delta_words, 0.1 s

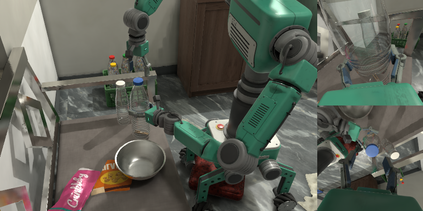R -81 626 1052, 0 100 0, -85 0 53, 69. L -89 825 1062, -68 17 71, 72 0 69, 86. Camera 988, 0 61 79, 100 0 0

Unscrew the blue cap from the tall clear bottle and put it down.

R away 1 L up 1 close 2
